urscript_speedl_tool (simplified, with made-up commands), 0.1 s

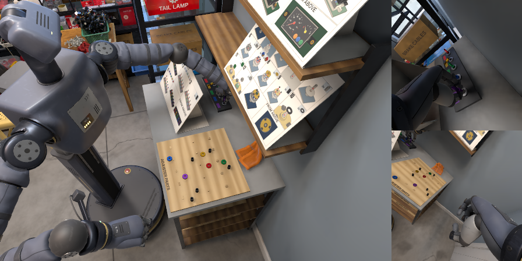R -177 731 164, 0 100 0, 93 0 37, 11, tips 17 28 107, 17 66 108, 6 43 74, -10 40 66, -21 39 60. L 161 1023 957, -1 100 0, 30 0 -95, 4, tips 15 -36 123, 24 -54 125, 6 -56 125, -10 -42 56, -22 -41 51. Base. Camera 1082, -1 81 58, 100 1 0

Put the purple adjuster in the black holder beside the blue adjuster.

right: speedl(in_tool([0.000, 0.000, 0.000, 0.00, 0.00, 0.00]), a=5)
right: rq_move(224)
right: set_thumb([0.000, 0.000, 0.000])
right: set_index([0.000, 0.000, 0.000])
right: set_middle([0.000, 0.000, 0.000])
right: set_ring([0.000, 0.000, 0.000])
right: set_little([0.000, 0.000, 0.000])
left: speedl(in_tool([0.000, 0.000, 0.000, 0.00, 0.00, 0.00]), a=5)
left: rq_move(255)
left: set_thumb([0.000, 0.000, 0.000])
left: set_index([0.000, 0.000, 0.000])
left: set_middle([0.000, 0.000, 0.000])
left: set_ring([0.000, 0.000, 0.000])
left: set_little([0.000, 0.000, 0.000])
set_base([0.000, 0.000, 0.00])
